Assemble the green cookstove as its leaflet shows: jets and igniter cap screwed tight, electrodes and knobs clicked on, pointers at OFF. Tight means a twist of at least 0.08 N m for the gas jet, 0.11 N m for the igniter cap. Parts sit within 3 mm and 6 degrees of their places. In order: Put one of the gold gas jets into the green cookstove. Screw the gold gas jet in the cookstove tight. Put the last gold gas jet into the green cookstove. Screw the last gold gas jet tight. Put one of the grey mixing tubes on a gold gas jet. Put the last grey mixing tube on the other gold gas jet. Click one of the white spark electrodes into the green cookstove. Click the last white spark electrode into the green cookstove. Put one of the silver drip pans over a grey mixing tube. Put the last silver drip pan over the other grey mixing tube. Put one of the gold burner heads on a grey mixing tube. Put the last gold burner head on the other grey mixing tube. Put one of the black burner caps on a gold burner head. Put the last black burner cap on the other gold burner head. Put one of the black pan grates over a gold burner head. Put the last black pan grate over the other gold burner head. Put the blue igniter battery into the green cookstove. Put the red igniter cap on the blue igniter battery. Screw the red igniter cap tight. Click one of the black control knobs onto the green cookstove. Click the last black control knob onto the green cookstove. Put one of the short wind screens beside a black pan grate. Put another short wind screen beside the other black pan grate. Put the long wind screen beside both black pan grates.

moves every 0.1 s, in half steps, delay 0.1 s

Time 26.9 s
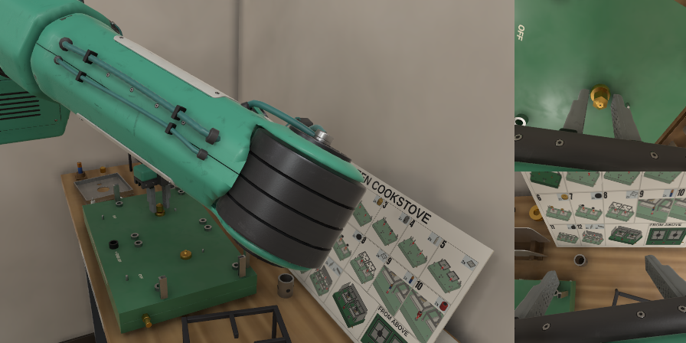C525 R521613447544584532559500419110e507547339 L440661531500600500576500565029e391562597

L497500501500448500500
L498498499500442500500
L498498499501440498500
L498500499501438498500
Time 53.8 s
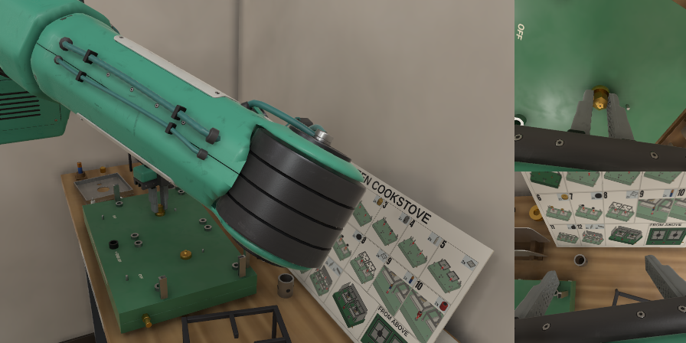C525 R521613447544584532559500419110e507547339 L440661532500600501576499565018e390563597

hold
hold
L498498499500500500515
L498498499500500500511
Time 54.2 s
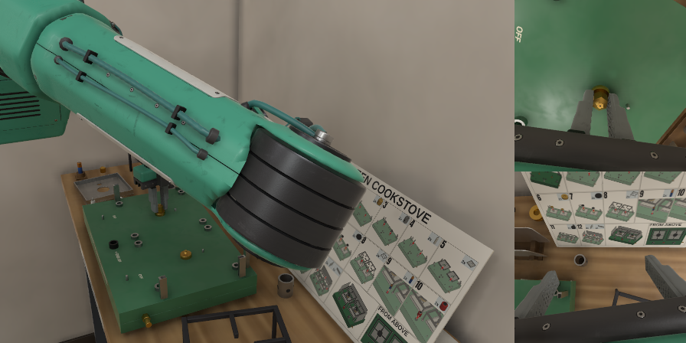C525 R521613447544584532559500419110e507547339 L440661532500600501577499564018e391562597

hold
hold
hold
hold
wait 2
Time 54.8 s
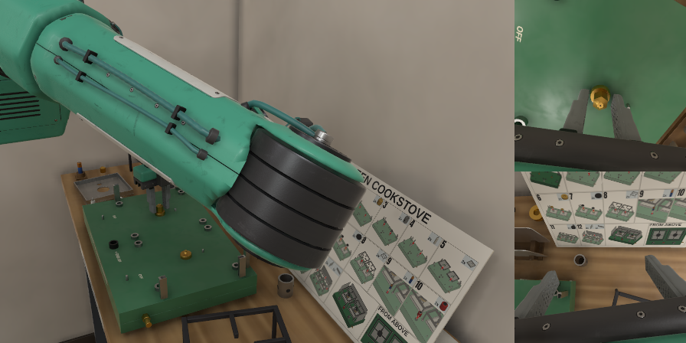C525 R521613447544584532559500419110e507547339 L440661531500600501577500564029e391562597

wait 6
L498500499500488500500
L498500499500464500500
L498498499500446500500
L498498499500440500500
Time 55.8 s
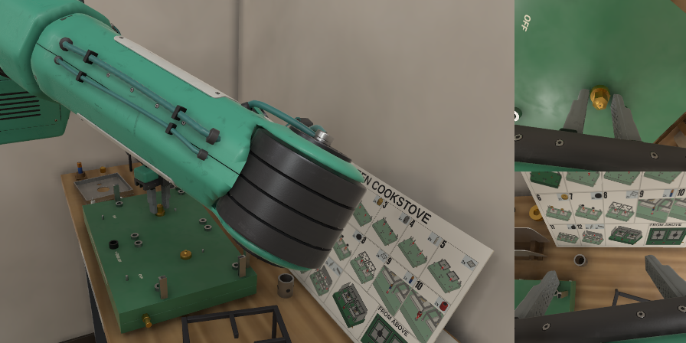C525 R521613447544584532559500419110e507547339 L440661531500600500564500577029e390563597

L497500501501440498500
L497500501501440498500
L496498498500440500500
L498498499500440500500
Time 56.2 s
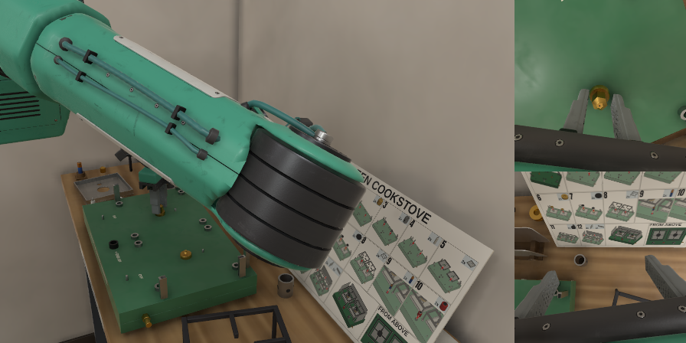C525 R521613447544584532559500419110e507547339 L440661532500600501522499597029e386567596

L498500499500440500500
L498500499500440500500
L498498499500440500500
L498498499500440500500
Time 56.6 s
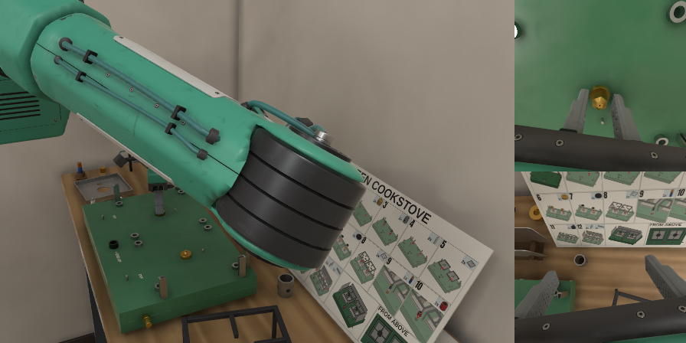C525 R521613447544584532559500419110e507547339 L440661531499600500476500597029e382571594

L498500499500440500500
L498500499501440498500
L498498499501440498500
L498498499500440500500
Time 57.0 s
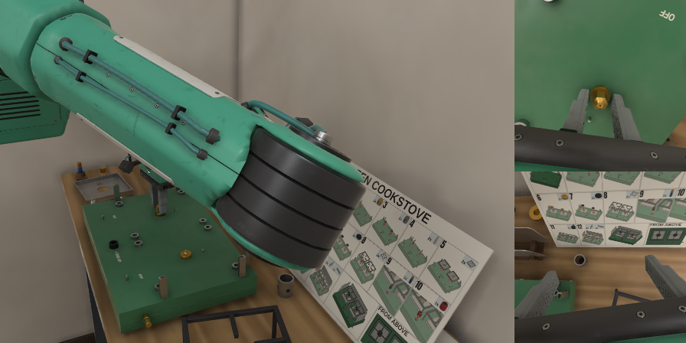C525 R521613447544584532559500419110e507547339 L440661531500600500435500576029e378574593

L498500499500440500500
L498500499500440500500
L498498499500440500500
L500498500502440501500
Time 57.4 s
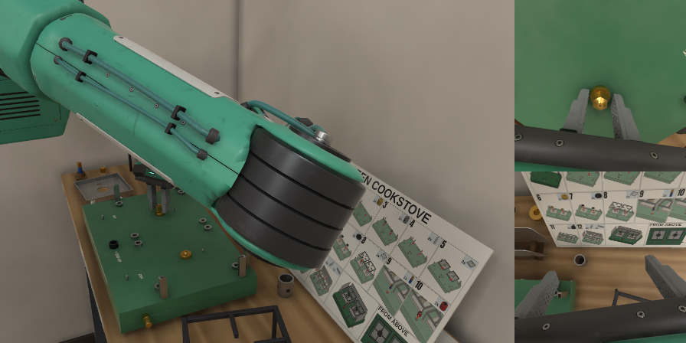C525 R521613447544584532559500419110e507547339 L440661531500600500408500539029e374578591

L500500500500440500500
L498500499500440500500
L497498501500440500500
L498498499500440500500
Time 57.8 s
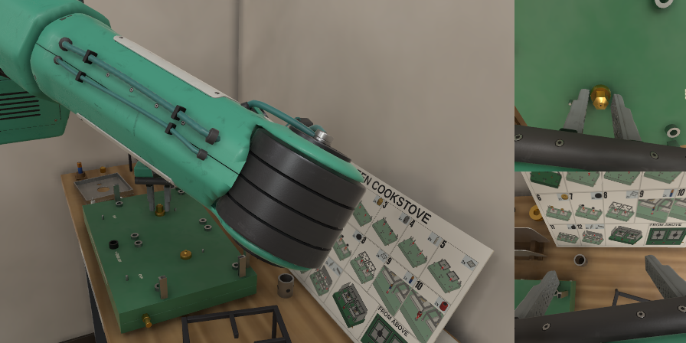C525 R521613447544584532559500419110e507547339 L440661531499600500400499494029e371582588

L496500498500440500500
L496500498500440500500
L498498499500440500500
L498498499500452500500
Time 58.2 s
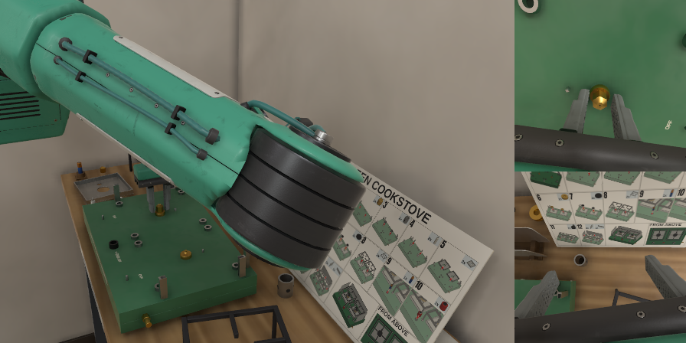C525 R521613447544584532559500419110e507547339 L440661531499600499414499449029e367585585

L498498499500476500500
hold
hold
L498500499
hold
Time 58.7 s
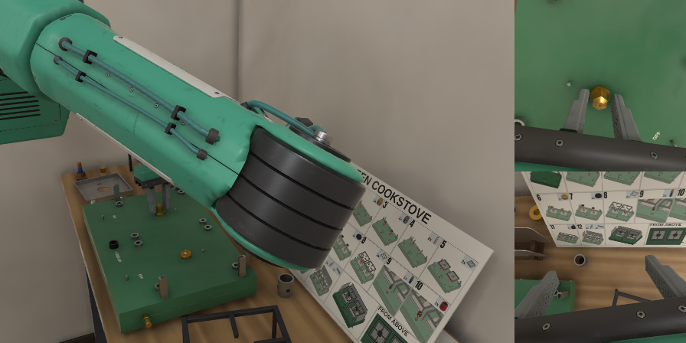C525 R521613447544584532559500419110e507547339 L440661531499600499423499436029e366587584

hold
hold
L498498499501500498493
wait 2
L497500501500500500493
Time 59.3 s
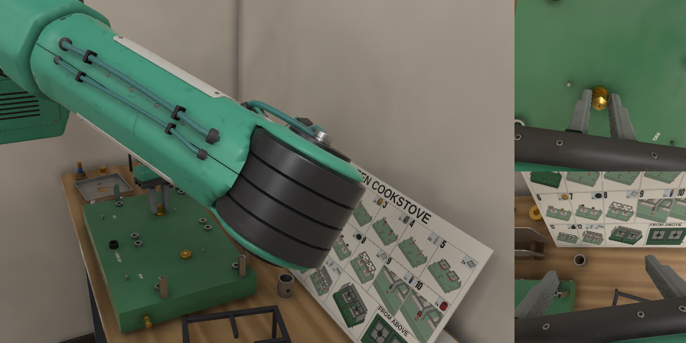C525 R521613447544584532559500419110e507547339 L440661531500600499423500436022e365587584

hold
L498500499500500500493
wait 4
L497498501
hold
hold
hold
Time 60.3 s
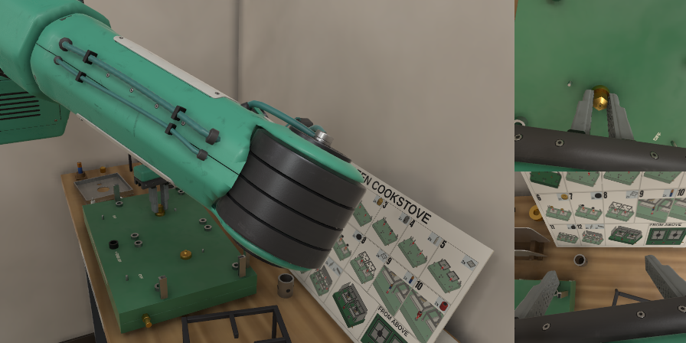C525 R521613447544584532559500419110e507547339 L440661531500600499423500436018e365587584

hold
hold
L498498499
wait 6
L498498499500514500500
L498498499502546501500
L498498499500570500500
